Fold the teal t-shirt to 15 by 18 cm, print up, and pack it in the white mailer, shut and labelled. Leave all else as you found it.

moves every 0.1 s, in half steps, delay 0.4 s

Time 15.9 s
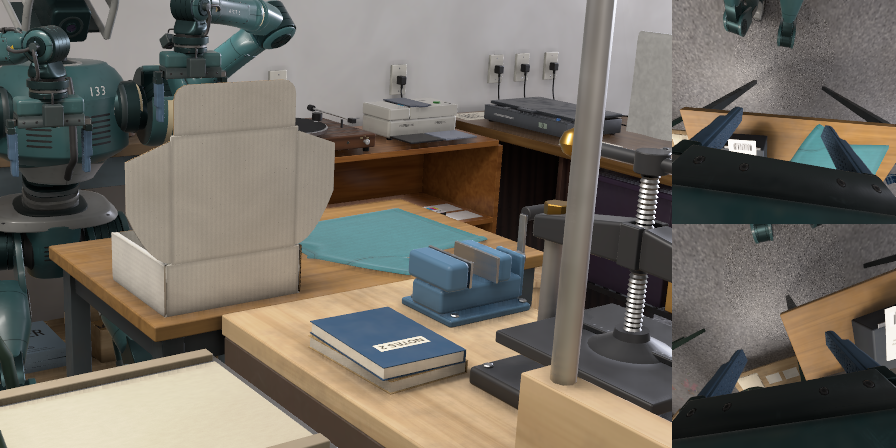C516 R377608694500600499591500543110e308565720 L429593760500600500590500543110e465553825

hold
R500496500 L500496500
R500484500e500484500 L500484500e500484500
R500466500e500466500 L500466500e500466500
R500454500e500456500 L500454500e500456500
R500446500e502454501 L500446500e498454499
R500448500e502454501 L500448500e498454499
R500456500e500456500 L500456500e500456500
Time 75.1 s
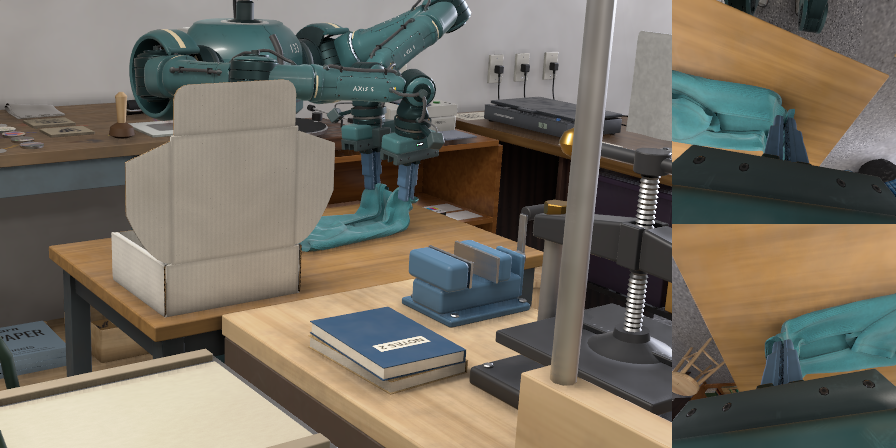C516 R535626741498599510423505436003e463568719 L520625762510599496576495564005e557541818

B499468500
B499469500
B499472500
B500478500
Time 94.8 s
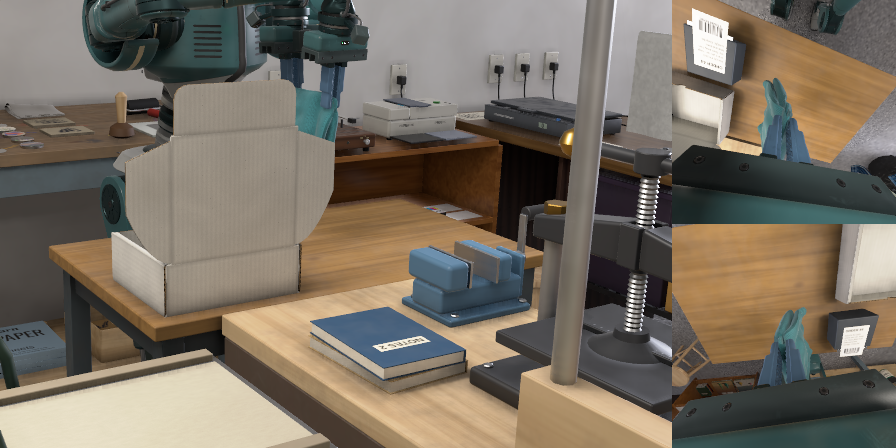C516 R497577708495600507423501436008e426529693 L480576729506600493577500564008e524507789

hold
R500500500 L500500500
hold
hold
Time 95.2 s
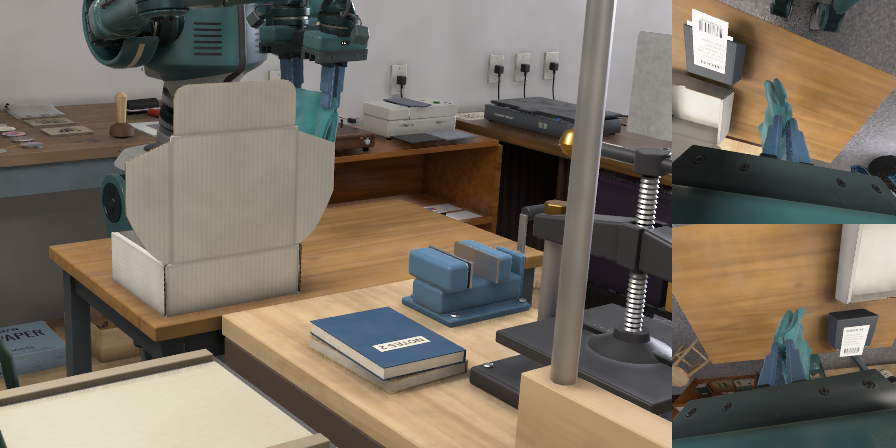C516 R497577708495600507423501436008e426529693 L480576729506600493577500564008e524508789

R497498493501512498500 L504500501501512498500
R494498487502524497500 L512500500502524497500
R492498483502528497500 L516498498502530497500
R494498484502528497500 L516498498502530497500
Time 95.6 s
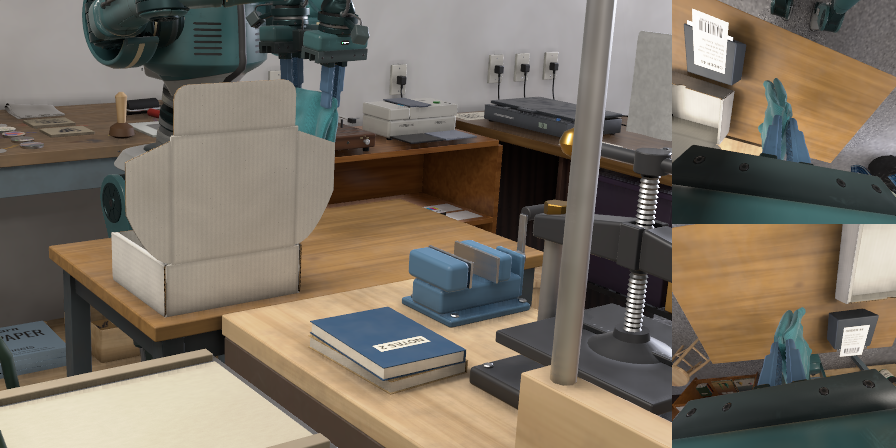C516 R497577708495600507423501436008e426529693 L480576729506600493577500564008e524508789

R493498486502530497500 L516498498501530496500
R492498487502530497500 L517498499501530496500
R492498487502530497500e478494493 L516498498502530497500
R492498487502530497500 L517498496502530497500
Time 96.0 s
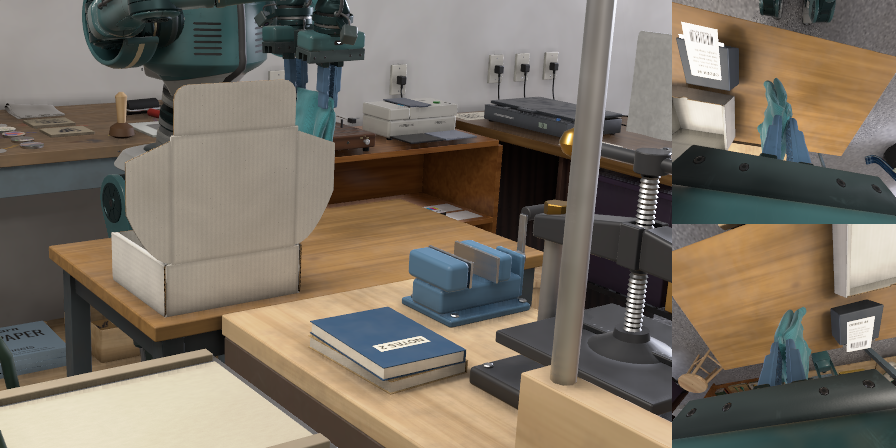C516 R496576705499600509413504452008e422530691 L483576728507600493588497548008e526510790

R490496486502530497500 L518498495501530496500
R492496487502528497500 L518498495501530496500e505502503
R490498489499528497500 L516498494501530496500e506500506
R491498492499530497500 L516498494499528497500
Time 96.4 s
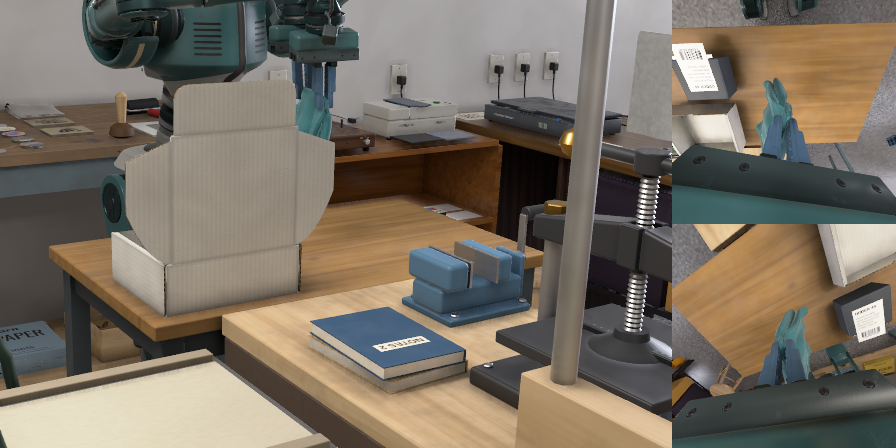C516 R494576703504599510404507473008e417529690 L486576728508599493596494528008e528511790

R491498492501530496500 L519498493499528497500
R489498491501530496500 L519498493501530496500
R491498492501530496500 L517498492501530496500
R490498493499530497500 L517498489501530496500
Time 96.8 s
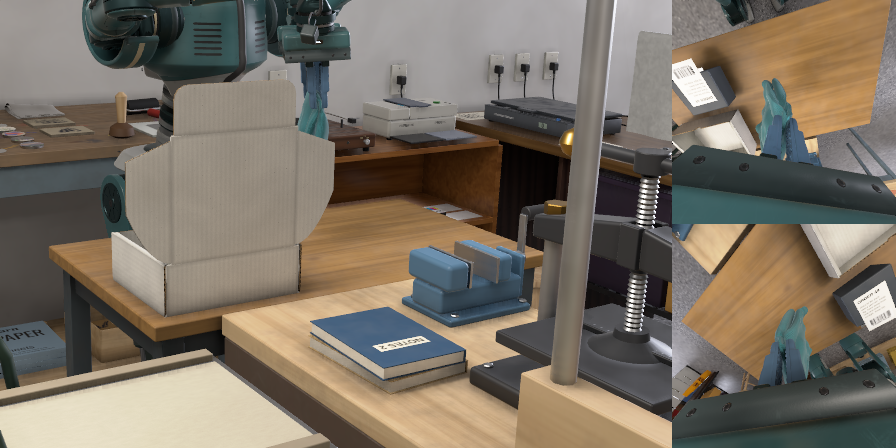C516 R492576700509599510401509494008e413529688 L490575727509599491599492506008e530512791

R490498493499528497500 L517498489499530497500
R492498495501528496500e479490499 L517498489498530496500
R492498495501530496500 L518498488498530496500
R491498496499530497500 L518498488498530496500
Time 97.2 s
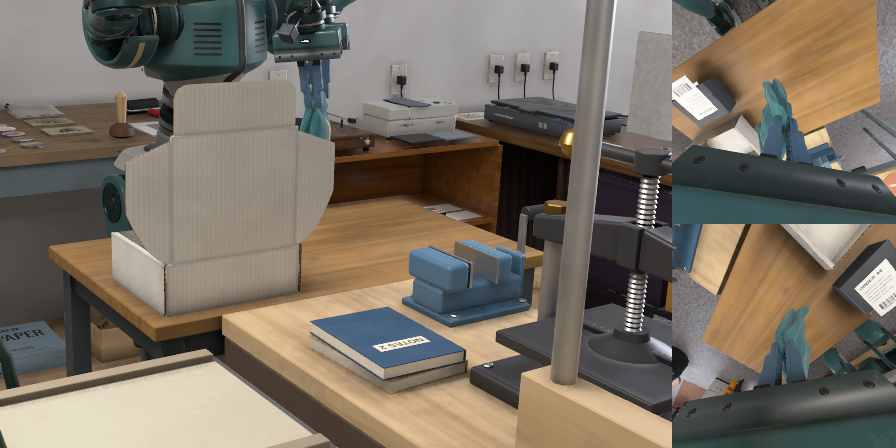C516 R489575699514599507402512516008e408529687 L494575725509599489598489484008e532514792

R491498496499530497500 L518498488498530496500
R492498497499528497500 L516500487498528496500e503502502
R491498499498528496500 L516500487498528496500
R491498499498530496500 L514498485498530496500
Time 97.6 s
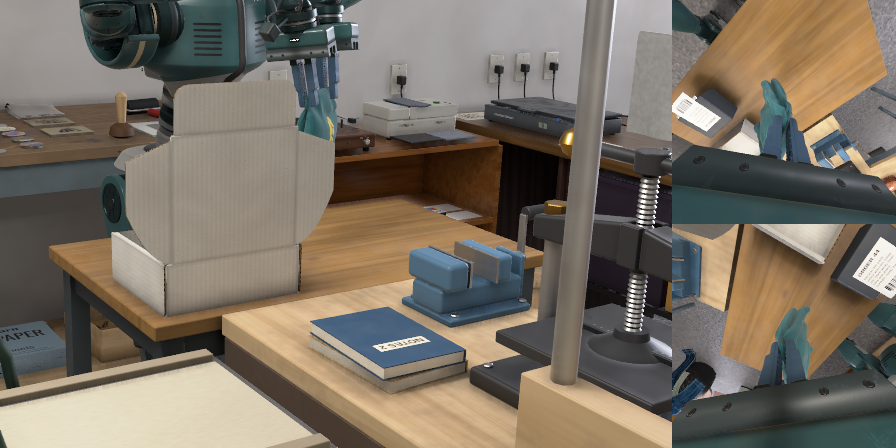C516 R488575698518598503408515537008e404527687 L497574722509599486592486463008e534517793

R493498500499530497500 L515498484498530496500
R494498498498530499500 L515498484498530496500
R493498500497530498500 L515498484498530496500
R494498501497526498500 L513498484498528496500
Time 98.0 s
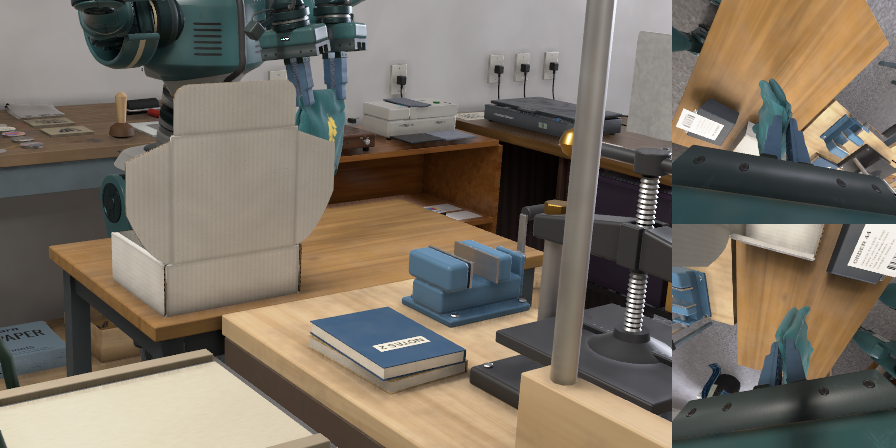C516 R486574697521598498419518556008e400526686 L500574719508598482581483444008e535518793

R496500502498516499500 L507500490498518499500
R500500500500506500500 L502500497500506500500
R500500500
hold
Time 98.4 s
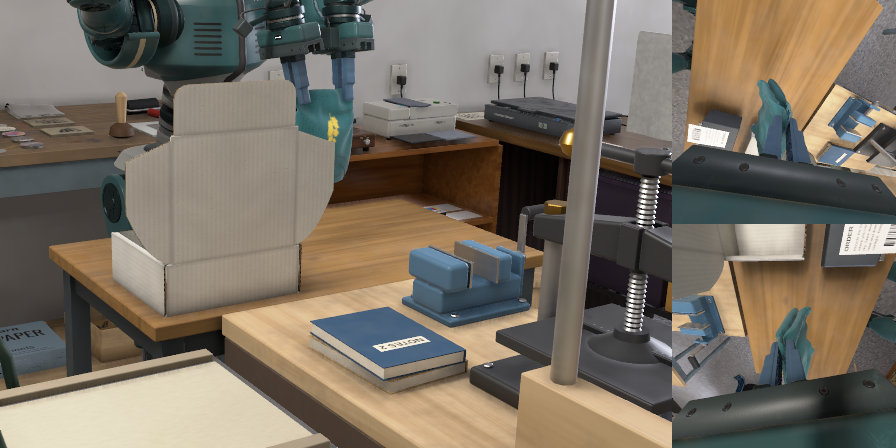C516 R484574697522597492433521571008e399525687 L504574715506598479567481428008e536520793

hold
hold
B501497499
B503490496
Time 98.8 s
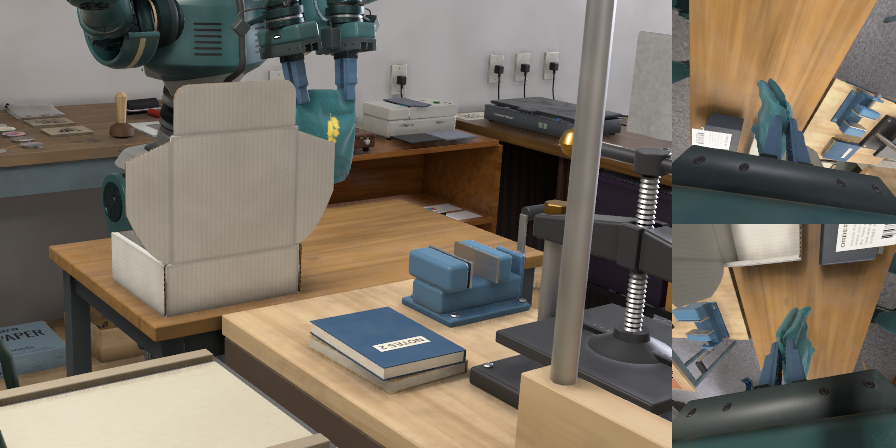C516 R484574697522597491435521573008e399525687 L504574715506598479565481427008e536521793

B506481492
B508475490
B508473489
B507477491
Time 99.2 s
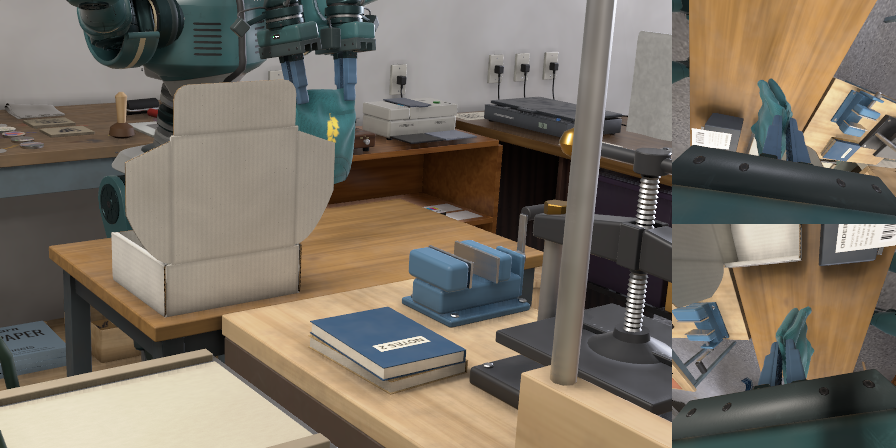C516 R483574696521597491435521573008e398525685 L503574714505598479565481427008e535521791

B505485494
hold
B500499499
hold
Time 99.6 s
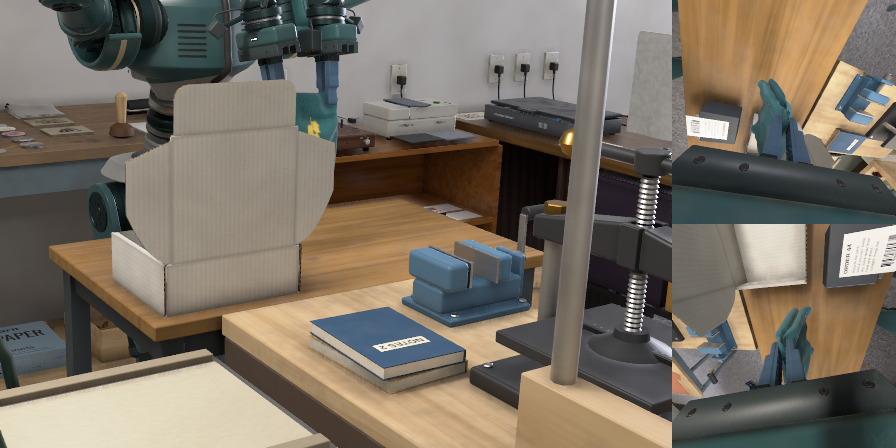C516 R473574684521597491437521575008e388525677 L494574701505598479563481425008e529521779

B501498499
B501497499
L501500498 B502496498
B502495498
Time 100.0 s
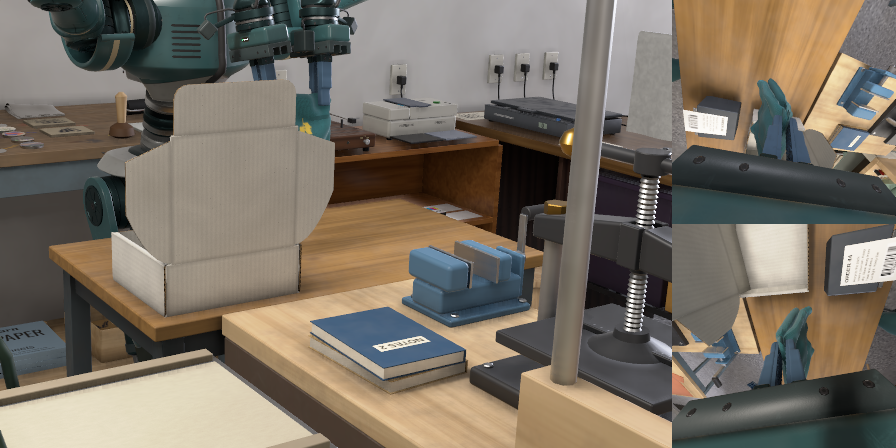C516 R472574683521597490438521575008e387525676 L493574700505598479563481424008e528521777

B502494498
B502493497
B502493497
B502492497
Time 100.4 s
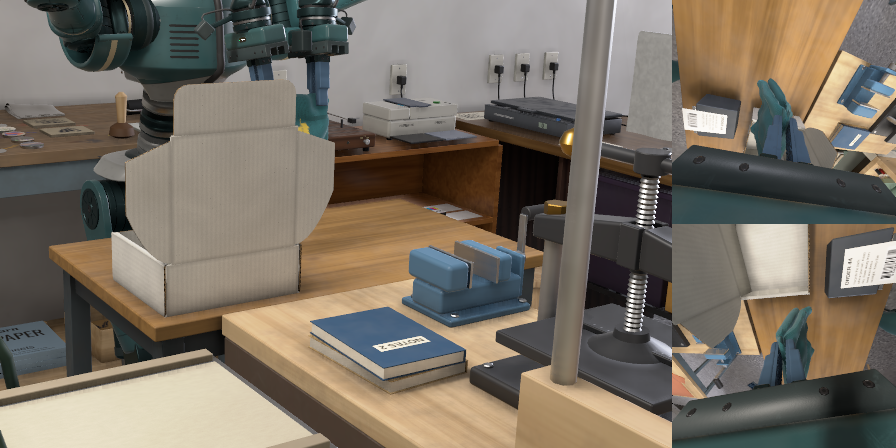C516 R471574681521597490438521576008e385525674 L491574698505598479562481424008e527521774

B503491497
B503491496
B503491496
B503491496
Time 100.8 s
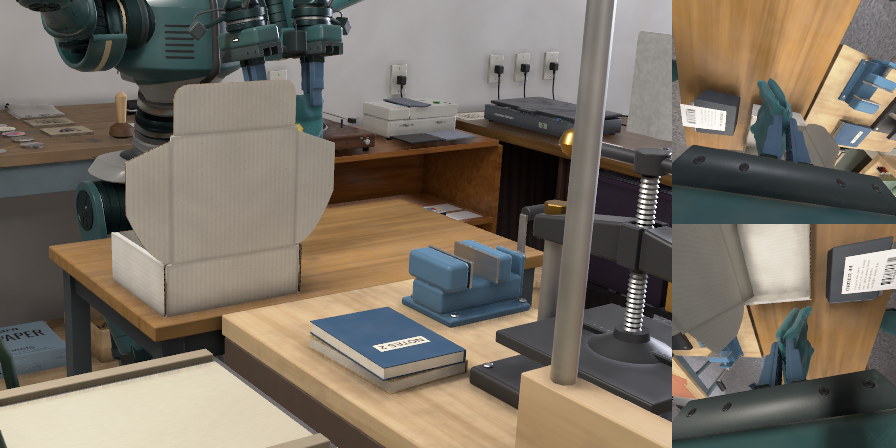C516 R468574678521597490439521576008e383525672 L489574695504598479562481424008e525521771

B503490496
B503490496
B503489496
B503489496
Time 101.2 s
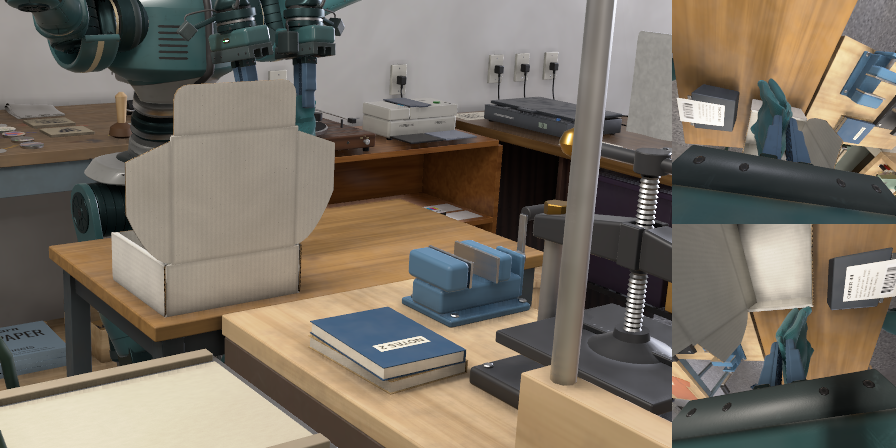C516 R464574674521597490440521577008e379525669 L485574690504598479561481423008e522521766

B503490495
B504490495
B504490496
B503490496
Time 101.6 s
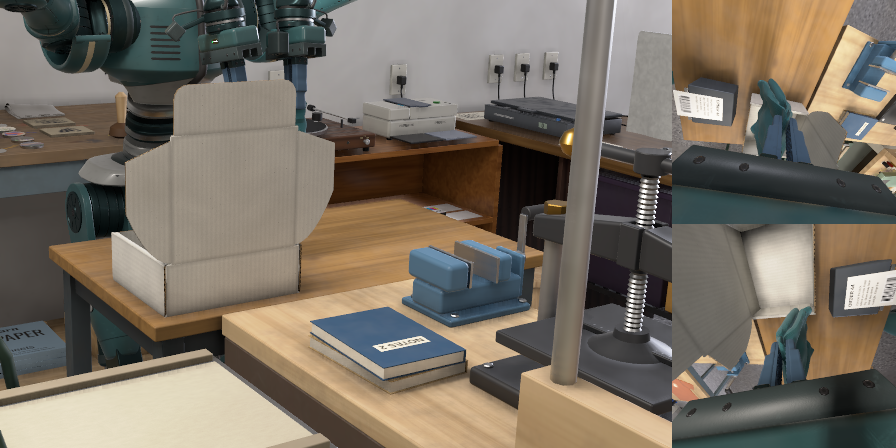C516 R460574670521597490441521578008e375525665 L481574686504598479560481422008e519521761

B503490496
B503491496
B503491497
B502492497
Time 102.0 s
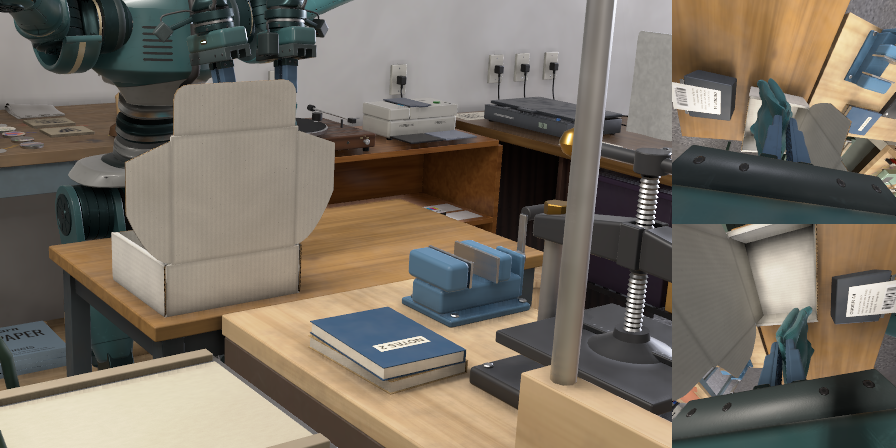C516 R456574665521597489442521578008e371525662 L477574681504598479559481421008e517521756

B502493497
B502493497
B502494497
B502495498
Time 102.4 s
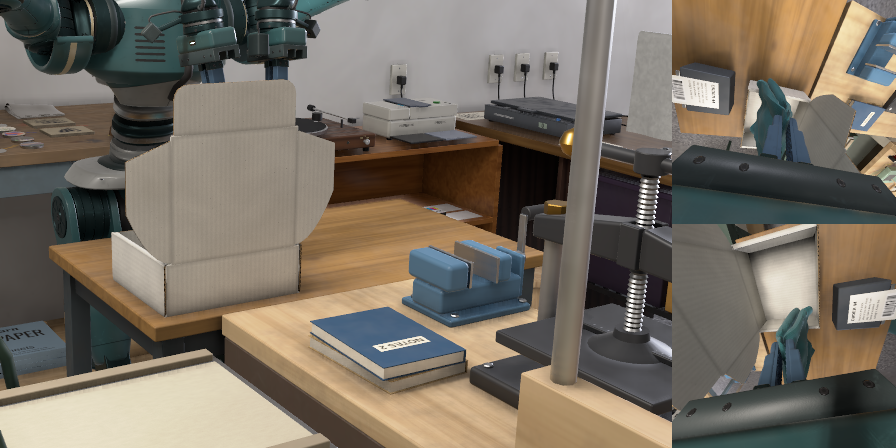C516 R453574661521597489442521579008e367525659 L474574677503598479558481421008e514521752

B502496498
B501496499
B501497499
B500498499
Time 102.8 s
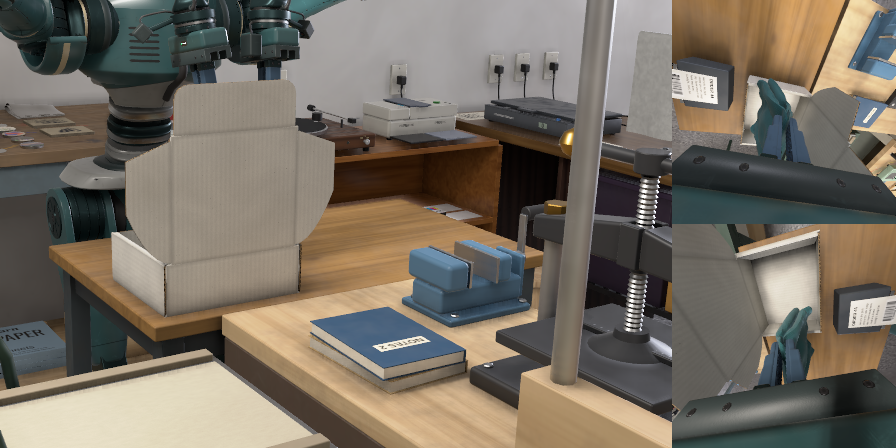C516 R450574659521597489443521579008e364525658 L471574674503598479557481420008e512521748

hold
hold
hold
hold
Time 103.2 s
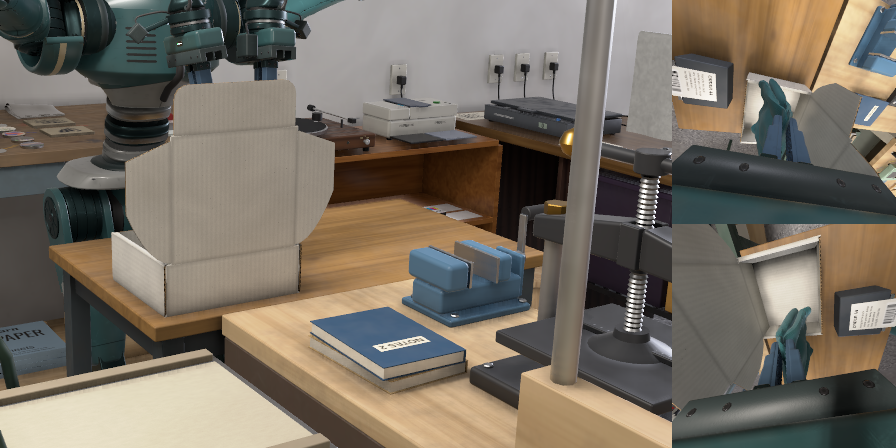C516 R449574658521597489443521580008e363525657 L470574673503598479557481420008e511521747

hold
hold
hold
hold
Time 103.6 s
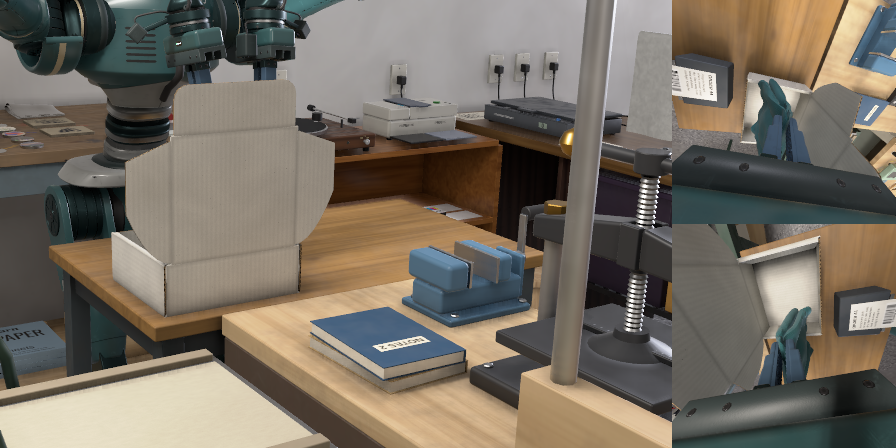C516 R449574658520597489443521580008e363525657 L470574673503598479557481420008e511521747

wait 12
R491502480497502498500 L492500483495502497500
R482504462493502496500 L482500465490504493500
R477506454490504493500 L479504455488504492500
R481508456488504492500 L482506457489504491500
R486508460488504492500 L486508460488502492500
R488510464488502492500 L490510460488502492500
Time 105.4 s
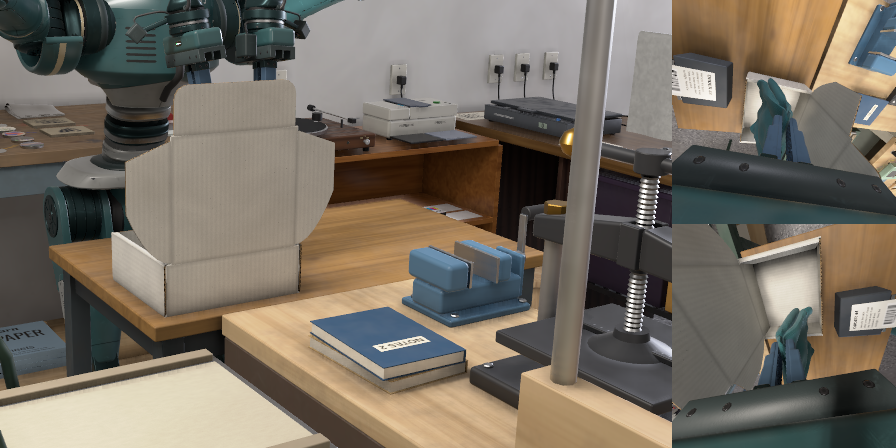C516 R448574655521597487444523580008e360526657 L469574671504597476556478420008e509521745

R490512465488502492500 L491512463488504492500
R494512465489502491500 L494512465488504492500
R499514468490502493500 L499514468488502492500
R504514472490500493500 L502514471488500492500e487498491
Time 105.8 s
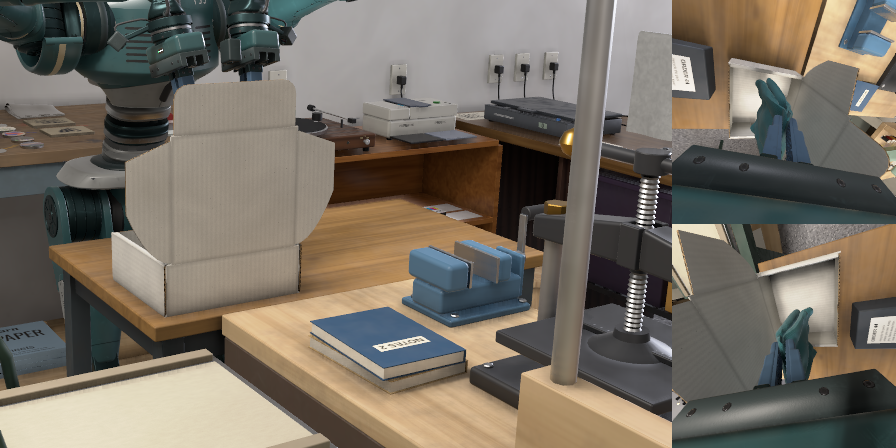C516 R444576646526594479447532579008e354528656 L465575662509594468553468421008e504522740

R509516472488500492500 L509516472487500491500
R509520472487500491500 L510518473487500491500
R510524473487500491500e496506499 L510524473487500491500
R513528473488500490500e498508499 L511528472487502491500
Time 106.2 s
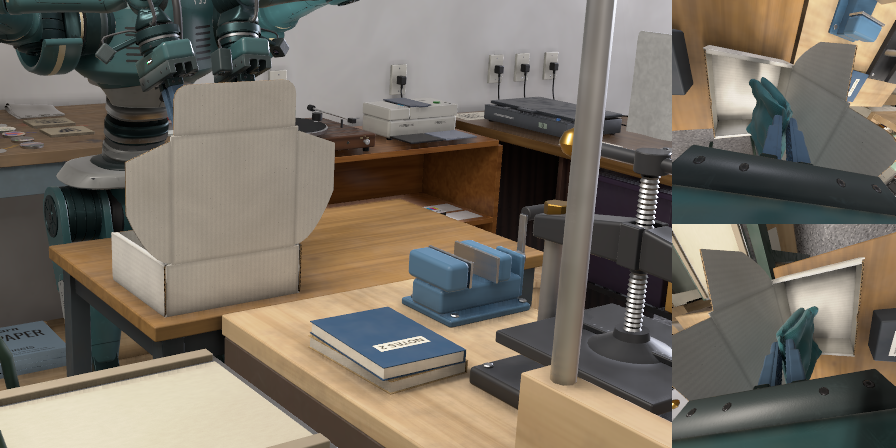C516 R443579639530591471450541576008e351531656 L464578654514591460550459424008e500523737

R512530474488500490500e499516497 L512532474487502491500
R511532476487502491500 L510532478488500492500
R509532479488502492500 L508532481490500493500
R507532485492500495500 L507532485492500495500
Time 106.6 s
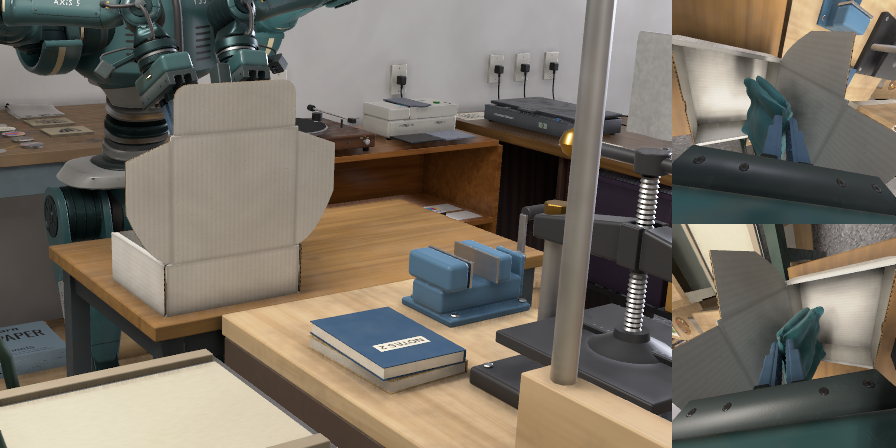C516 R445583633536586463452551572007e350533656 L467583648520585452547449428007e499525735

R505532489495500497500 L505532492493500496500
R503532492497500498500 L504532493
R503532495497500498500 L503532495497500498500
R502532497497500498500 L501532496497500498500
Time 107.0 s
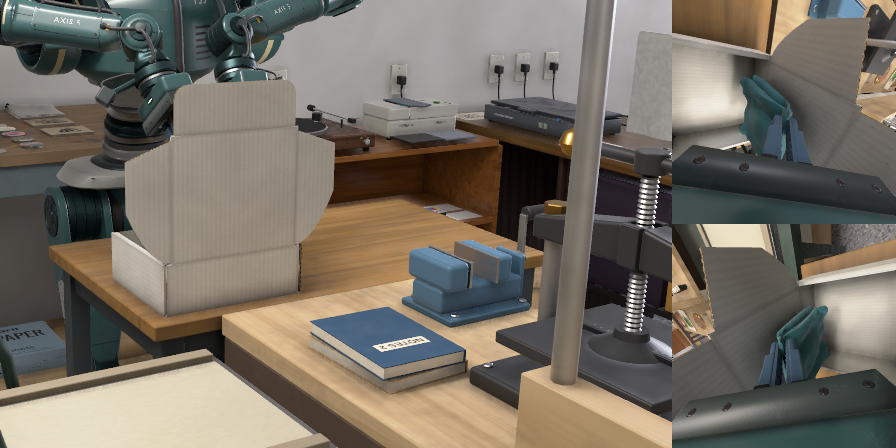C516 R447590628541580456456559567007e350537655 L469590643524580445544441432007e498529733

R502532497 L501532498
R501530498498500499500 L503532499498500499500e496512495
R502520501 L503520499
L500506500
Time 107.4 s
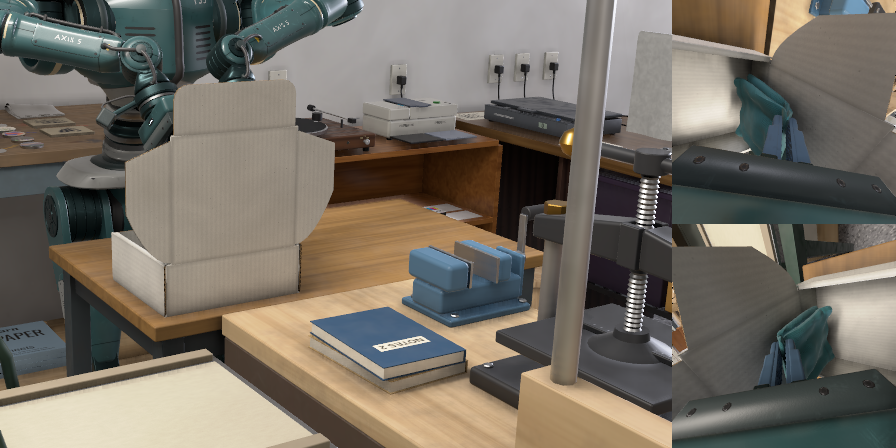C516 R448597627542578454457562566007e351541655 L470596642525578443543438435007e498533732

hold
hold
hold
hold
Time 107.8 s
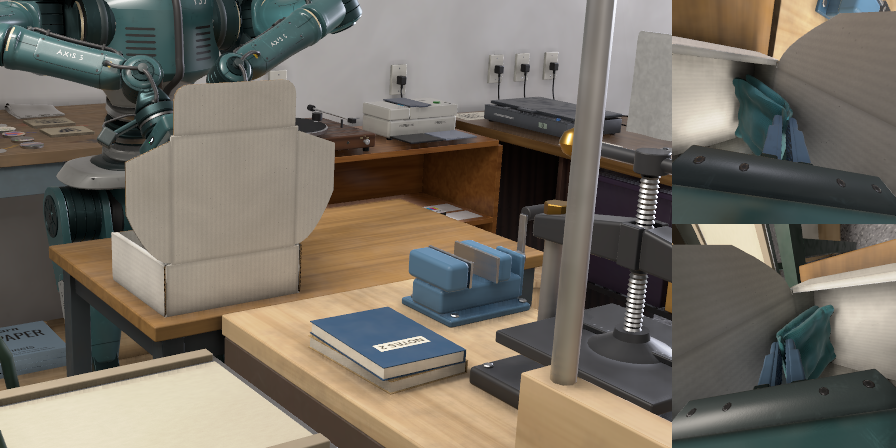C516 R448603626542577453457563565007e352543654 L470602641526577442543437435007e497535731

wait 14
R500508500 L499508502
R497518501 L499518502
R496524502502500501500 L498524503
R497522505 L497522505502500501500
R498520506502500501500 L494520506
R496522507502500501500 L494520506502500501500
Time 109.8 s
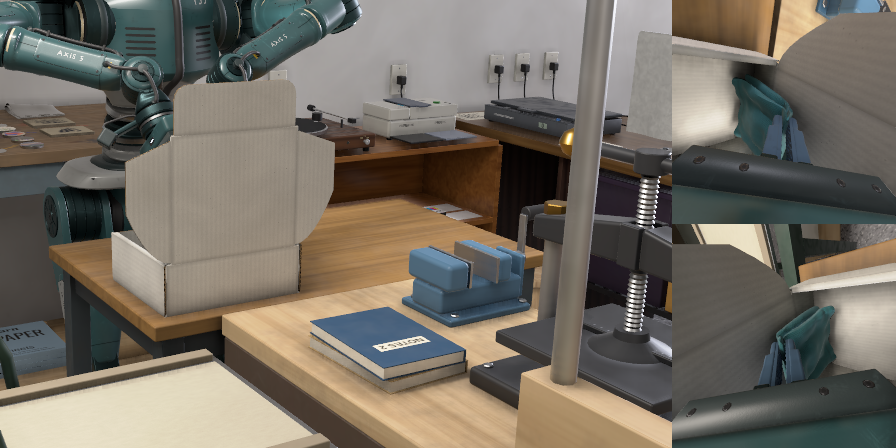C516 R448604627542577453457563565007e352544654 L470603642526577442543437435007e497536731

R493522507502500501500 L495522508502500501500
R492522509503500502500 L493522510503500502500
R491520513505500503500e500500500 L491520513505500503500
R490520515505500503500e500500500 L490520515505500503500
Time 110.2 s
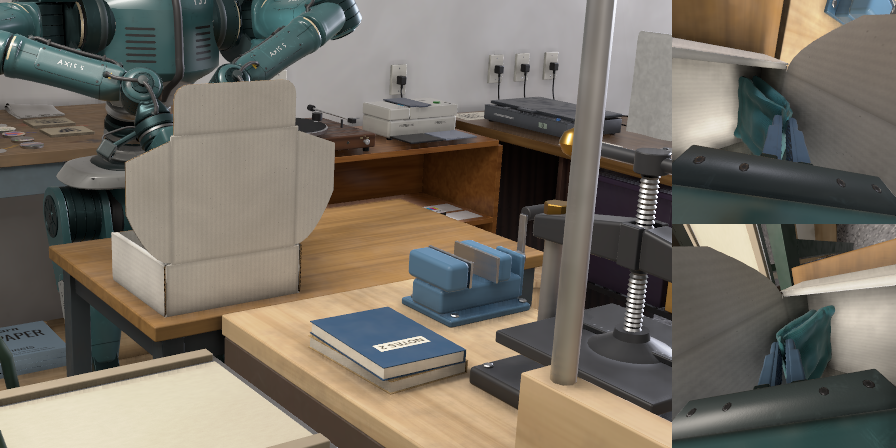C516 R447608628542578454457562566007e352546654 L469608643525578443543438434007e497538730

R489520517505500503500e497502501 L489522517505500503500
R488522518507500504500 L488522518505500503500
R487520520507500504500 L487520520507500504500
R486520522507500504500 L487520520507500504500
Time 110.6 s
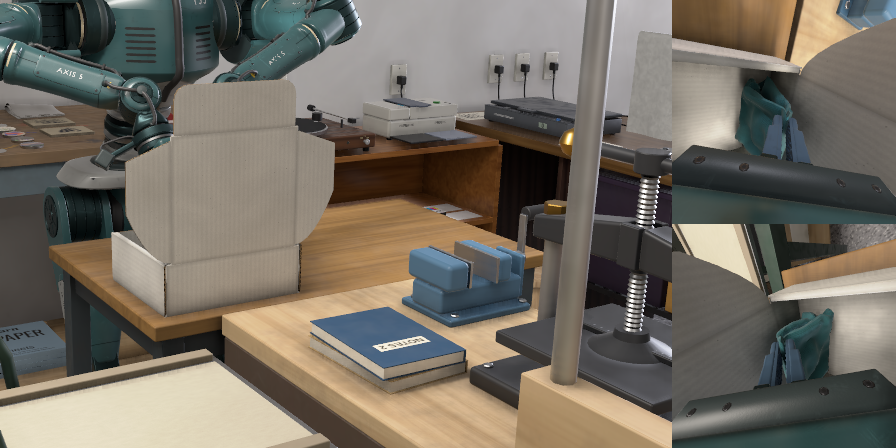C516 R445613630540580456456559568007e352547654 L467612645524580445545441433007e497540730

R485520519507500504500 L487518520507500504500
R486520517507500504500 L487518520507500504500
R488520518507500504500 L488518518507500504500
R488518518508500505500 L489520517508500505500
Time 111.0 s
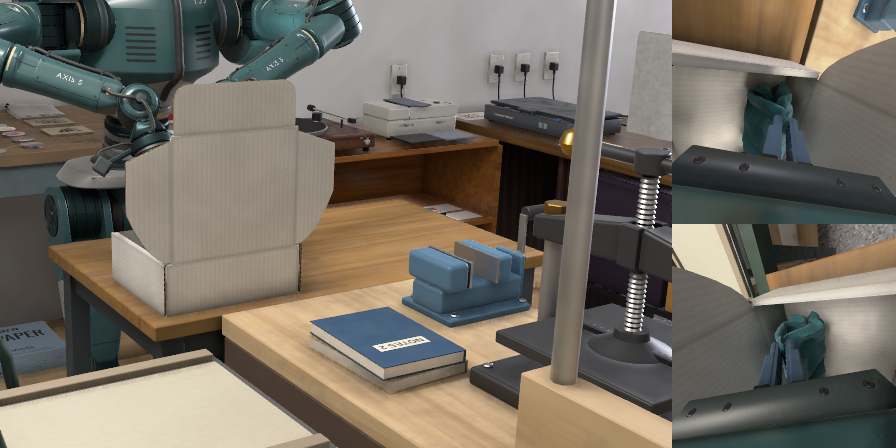C516 R443617634538583460454555570007e351548654 L465617649521583449546445430007e498542730

R486518517508500505500 L489518517508500505500e497500498
R487518516508500505500 L488518518507500504500e498502499
R488518518508500505500 L486516517507500504500
R488516518508500505500 L489516517508500505500
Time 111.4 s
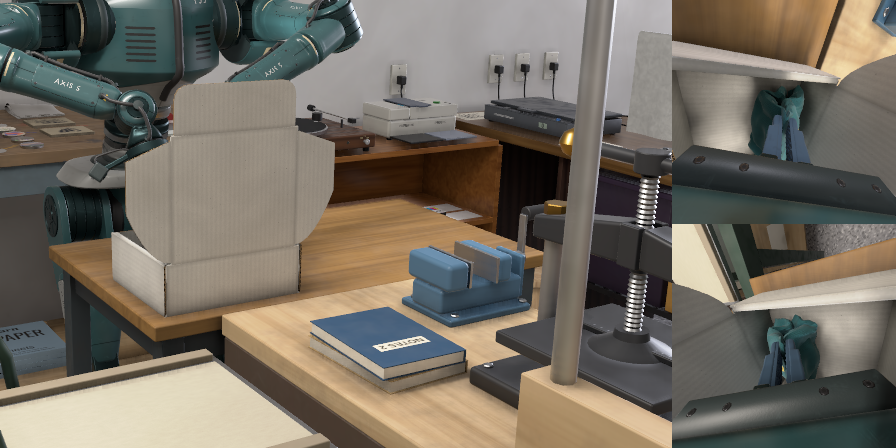C516 R440622638535587465452549573007e350549655 L462621653519586453548451427007e498544731

R488516518507500507500 L489516517510500507500
R489516517507500507500 L488518518510500507500
R489516517508500505500 L489516517508500505500
R489516517508500505500 L489516517508500505500
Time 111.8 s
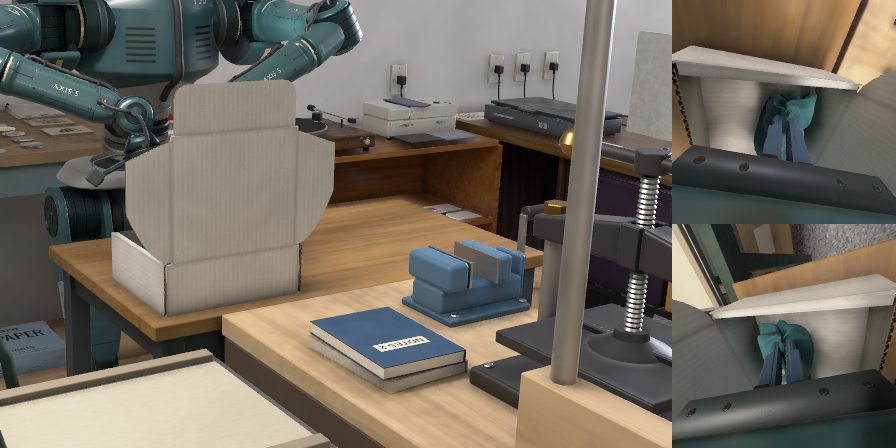C516 R438625642532590470450543576007e350550655 L460624657515590458550456425007e498545730

R489516517510500507500e506496499 L489516517510502507500
R489516517510500507500 L489516517512502508500
R490514515512500508500 L490516515512500508500
R490514515512500508500 L487516516512500508500
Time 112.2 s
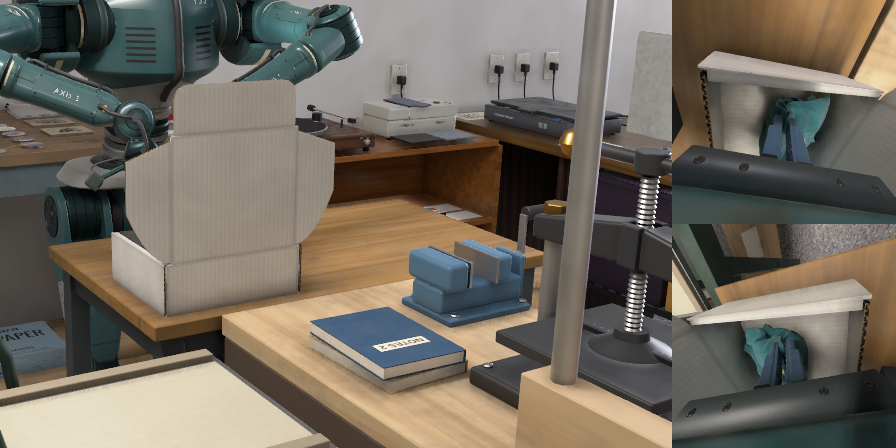C516 R435629646528593475449536578007e350551655 L457628661511593464551464422007e498547731

R490514515512500508500 L487514516512500508500
R490514515512500508500 L490512515512500508500
L495508508
R498502503 L498504503503500502500
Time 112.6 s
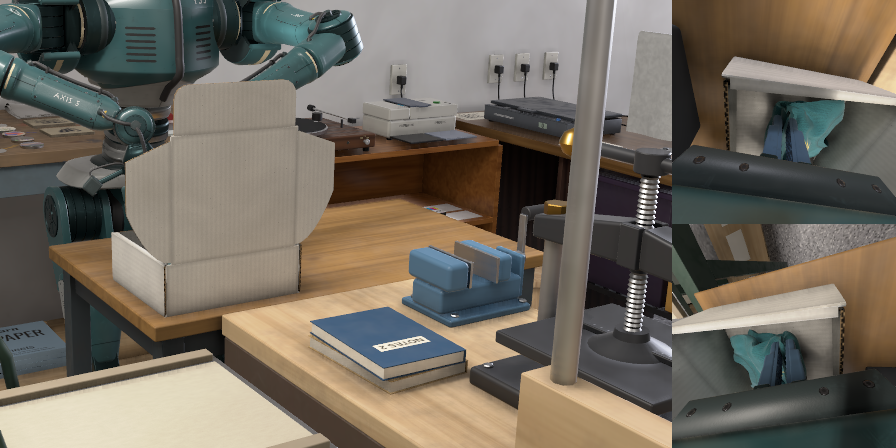C516 R433632649523596483447527580007e351551654 L455631664506596472553473419007e499550731

L499502502
hold
hold
hold
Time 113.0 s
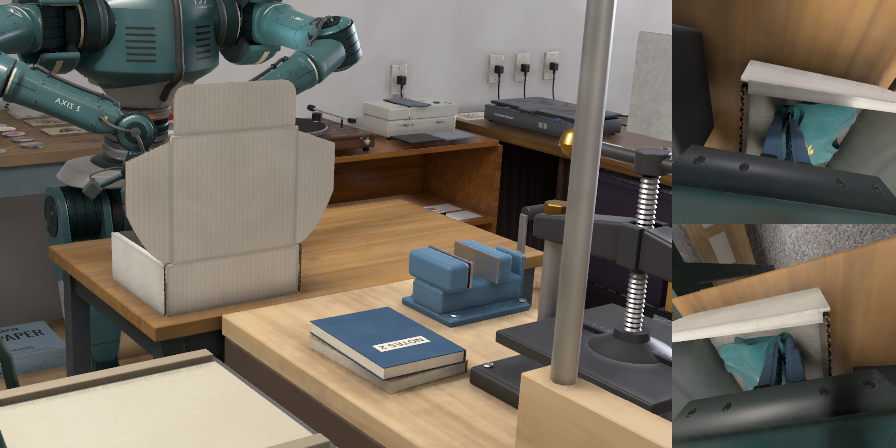C516 R431634651519597489446520582007e352551654 L453633666503597478554480418007e499552731

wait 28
R497504505507500504500 L497504505505500503500
R493504510510500507500 L493504510510500507500
R493504510510500507500 L493504510510500507500
R495502508507500504505 L496504509508500505505
R496502502505500503500 L498504506
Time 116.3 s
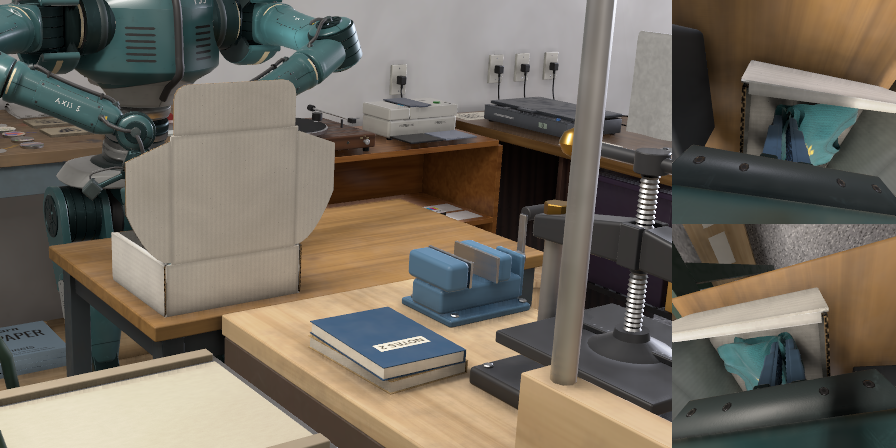C516 R431634652519598489446520582007e352551654 L453633667502598478553480418007e499552731

R500502500503500502506 L500502500503500502508
R502500497 L502500497
R502500497502500501508 L502500497502500501508
R502498497 L503500495
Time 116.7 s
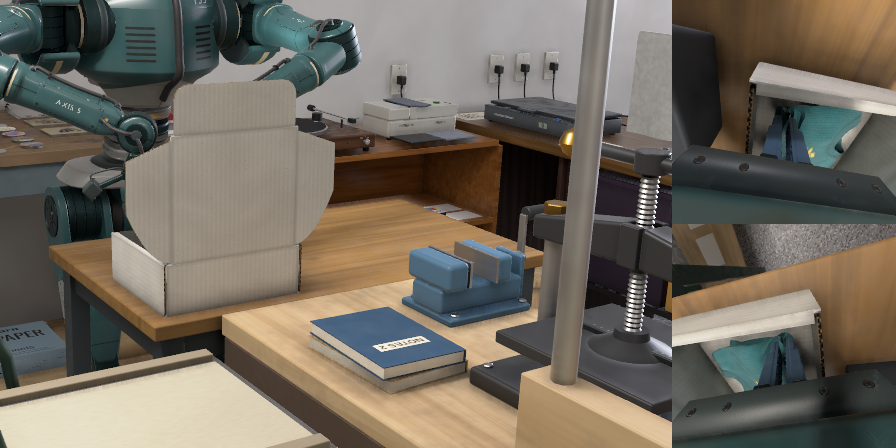C516 R430635654515599495445512583013e353552654 L452634669498599484554488417013e499553731

R502498497 L502498497502500501500
R501492498 L500492500
R500482500 L500482500
R499470502 L499470502
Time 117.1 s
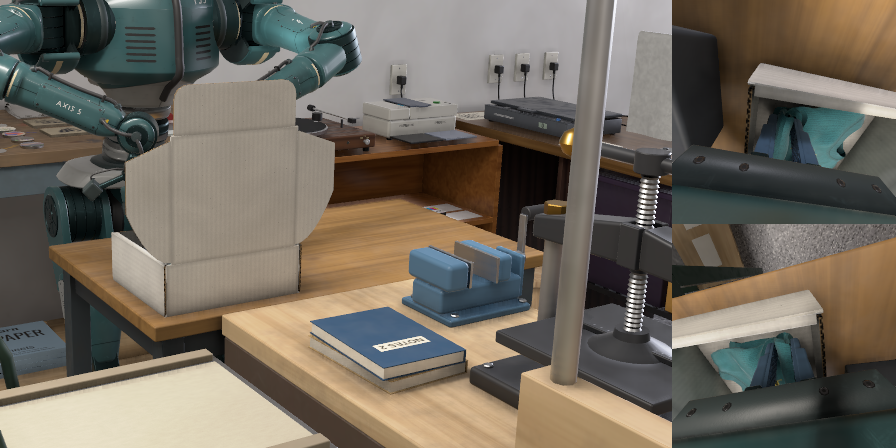C516 R430635653514599497445510583024e353552654 L452634668497599486554489417024e498554731

R498462503 L498462503e503468499
R498456503 L499456502e504466501
R499454502 L498452499
R500452500e492474502 L501452498498500499500
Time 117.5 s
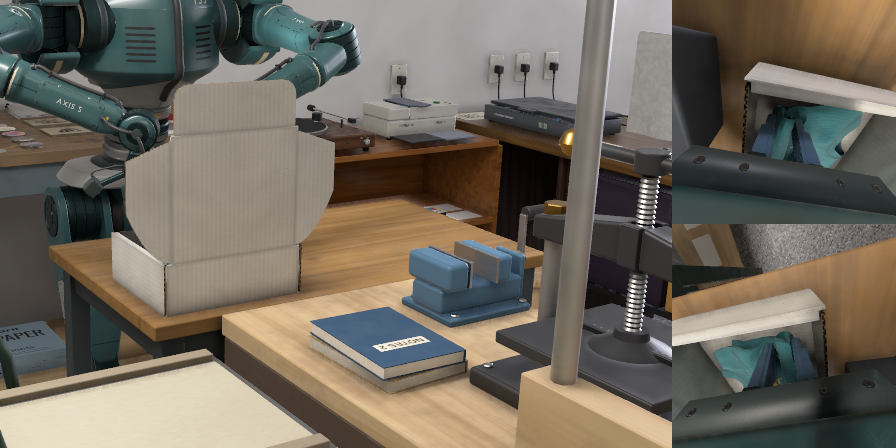C516 R430632653514599497445511583024e353550654 L453632668497599486554490417024e499552731

R501450498497500501500 L502450497497500498500
R503446495495500497500 L502446497495500497500
R504444493493500496500 L504442493493498496500
R505438492492500495500 L505438492492500495500
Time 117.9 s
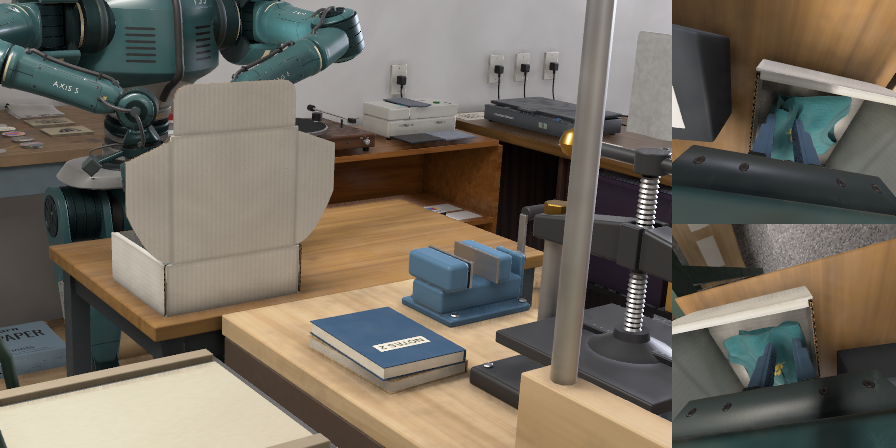C516 R430623653514599497446511583024e350546654 L452622668497599486554490417024e500545732

R505440492490500493500 L505442492490500493500
R504462493 L504462493493500496500
R501488498
L501500498
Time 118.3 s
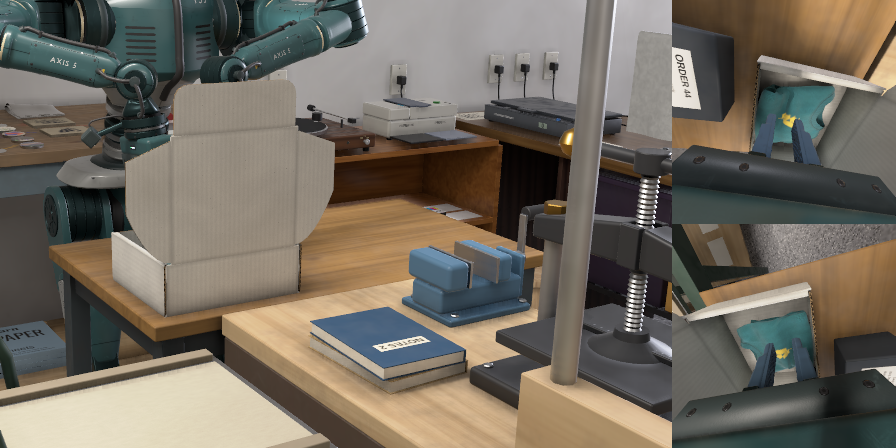C516 R431611652517598493446515583024e348541655 L453610667500598482554485417024e501538733

hold
R504504498500500500496 L501504498500500500497
R515526484498500499500 L515526484
R528550468498500499495e532514492 L531550467498500499496e490528489
